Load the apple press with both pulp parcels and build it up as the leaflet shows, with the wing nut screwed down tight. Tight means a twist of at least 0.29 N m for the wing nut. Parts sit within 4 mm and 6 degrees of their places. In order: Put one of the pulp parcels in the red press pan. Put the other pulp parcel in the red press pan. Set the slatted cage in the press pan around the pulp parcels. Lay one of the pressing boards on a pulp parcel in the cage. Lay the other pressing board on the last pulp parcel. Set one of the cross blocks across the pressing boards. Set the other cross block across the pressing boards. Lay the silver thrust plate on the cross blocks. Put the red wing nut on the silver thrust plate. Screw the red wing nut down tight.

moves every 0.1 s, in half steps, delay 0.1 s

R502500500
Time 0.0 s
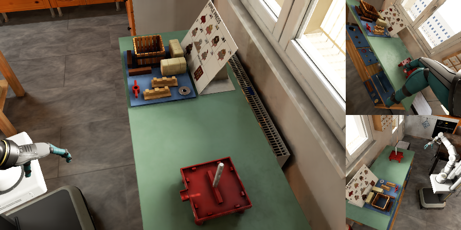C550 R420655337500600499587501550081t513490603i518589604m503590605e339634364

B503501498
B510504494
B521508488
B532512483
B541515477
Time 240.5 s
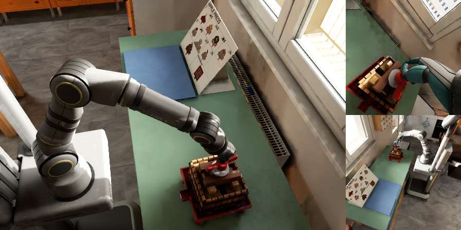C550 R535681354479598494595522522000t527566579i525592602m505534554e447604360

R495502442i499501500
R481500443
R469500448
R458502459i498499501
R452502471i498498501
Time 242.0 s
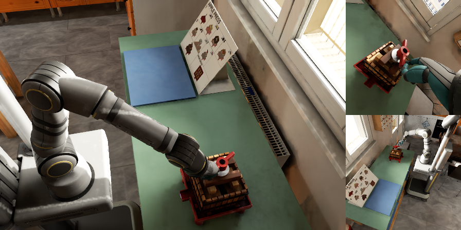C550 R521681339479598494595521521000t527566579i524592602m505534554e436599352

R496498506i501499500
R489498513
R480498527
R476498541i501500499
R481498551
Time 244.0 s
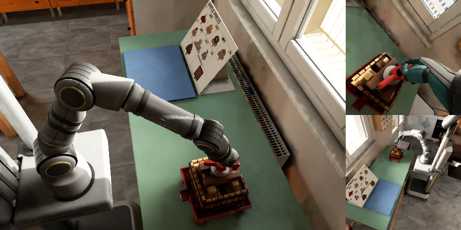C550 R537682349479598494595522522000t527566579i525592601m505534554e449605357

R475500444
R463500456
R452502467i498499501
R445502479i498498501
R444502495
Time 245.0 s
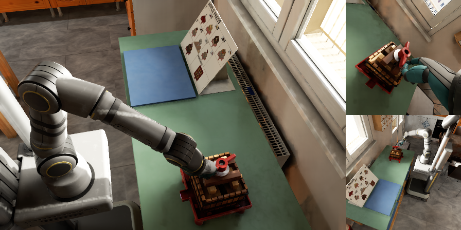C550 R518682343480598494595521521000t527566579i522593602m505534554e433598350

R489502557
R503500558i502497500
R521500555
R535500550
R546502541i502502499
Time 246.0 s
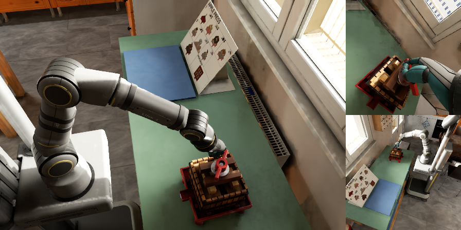C550 R529683358479598494595522522000t527566579i525591603m505534554e441601357

R541500456
R531500448i499503499
R517500443i499503499
R504500440
R487500443i498502499
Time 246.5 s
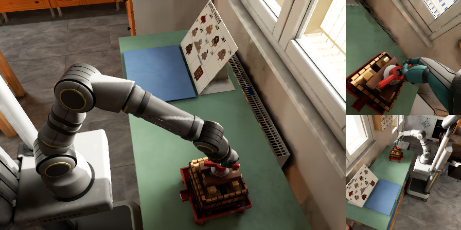C550 R537683349479598494595522522000t527566579i526595601m505534554e449605357

R475500448
R463502456
R454502465i498499500
R447502479i498497501
R444502491i499496501
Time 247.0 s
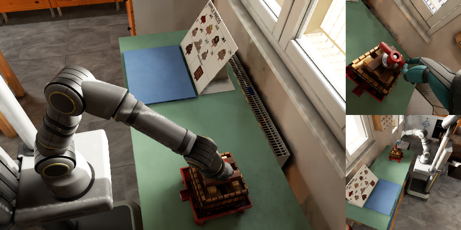C550 R530683339480598494595521522000t527566579i524597600m505534554e446603353

R452500503i499495501
R461500508i500495501
R478500507
Ri501496502
Ri501499501
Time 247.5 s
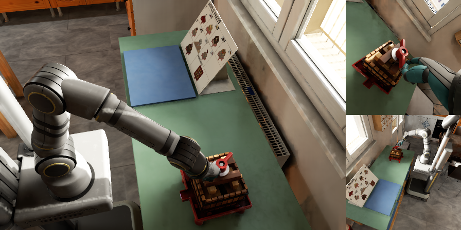C550 R521683339480598494595521521000t527566579i523592601m505534554e437599350

Ri501498501
Ri501497501
R500500502500498500500
R494502506500494500500i501497502
R487504509500488500500
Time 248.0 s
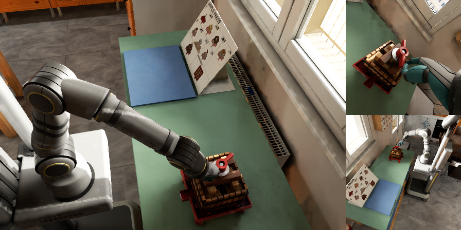C550 R521683339480598494595521522000t527566579i524591602m505534554e437599350

R481504519502484498500
R478502527502480498500
R484502537502478498500
R493502544502478500500
R507502547504478500500
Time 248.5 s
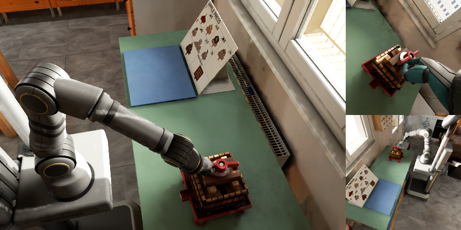C550 R517684345482598492592520534000t527566579i524589603m505534554e434599350

R519502545504478498500
R534502540504476498500
R542502533504476498500
R553502523502476498500i501501499
R559502513502478498500e559524517
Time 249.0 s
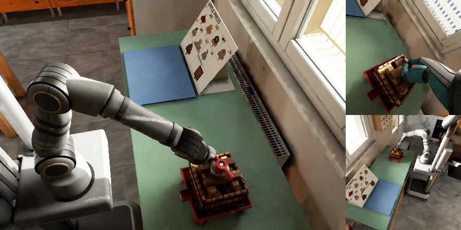C550 R523685354484598492585518550000t527566579i524588604m505534554e439600352

R564502502502478498500i500503498
R565502490504478498500i500505498
R560504475504478496500i500507497
R554504467504478496500i500506498
R544504463502478496500i499505498
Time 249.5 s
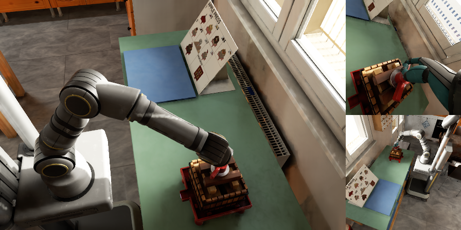C550 R536685353486599491575516564000t527566579i525592601m505534554e452606354

R534504462502480498500
R524504469502480498500
R517502477504478498500i499502499
R515494487504472498500i499501500
R514484493504466496500
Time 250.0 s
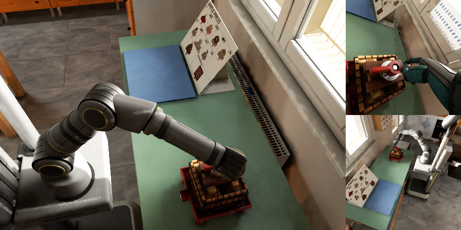C550 R542686347489599492564513576000t527566579i525597600m505534554e461612350

R514468499504460496500i499499501
R512458501506458496500i500496502
R504464506506456496500i500496502
R494478508506458496500
R485486515506458496500
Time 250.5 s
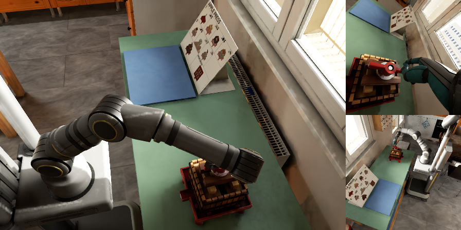C550 R544679347495600493536508593000t527566579i524593602m505534554e467618345

R483490519506456498500i500499500
R483492523506456498500
R483494523506456496500
R481498523506456496500
R483500521506458496500
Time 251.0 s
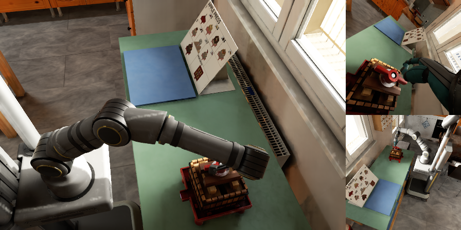C550 R540677351499600496507504600000t527566579i524592602m505534554e468620344

R485502519504458498500
R489502513504462498500
R492500508502474498500
R496500504
hold
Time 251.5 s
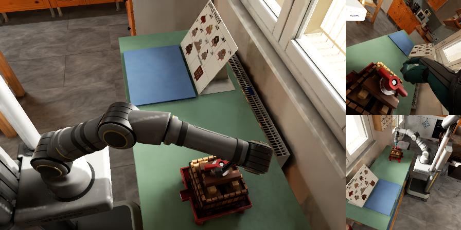C550 R537678354501600499480501598000t527566579i524592602m505534554e470622344

hold
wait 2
Rt500494507i499500501m500499504
Rt498476520i497499501m500499518
Rt492451526i495497502m499522544
Rt489437518i495497502m499550546
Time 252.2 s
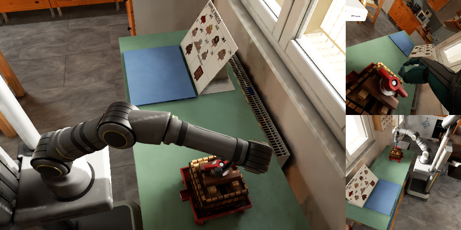C550 R537678355501600499480501598007t525544599i521591603m504534576e470622344

Rt488448505m499549529
Rt492467497m500532507
Rm500517499
hold
Rm500505500
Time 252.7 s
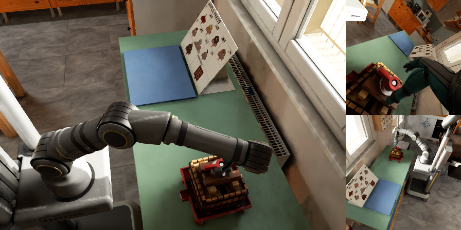C550 R537678354501600499480501598081t513491604i518589604m504587605e470622344

Rt499500500i500499500m500498500
R500508498502496500500t499504501i500495501m500494500
R498522496502492500500t500505501i500494501m500494500
R498532496502488500500t500508501i500493501m500494500
R498538498500488500500t500507500i500493500m500493500
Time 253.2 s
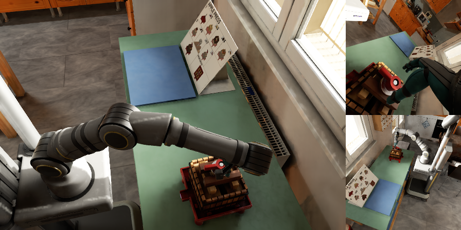C550 R537681354501600500476500597075t513495605i518582605m504583605e471624344

R500532500t500510500i500490500m500489500
R500526500t500503500i500498500m500498500e508510508
R500518500i500499500m500499500
R498512500t500504500i500496500m500496500
Ri500496500
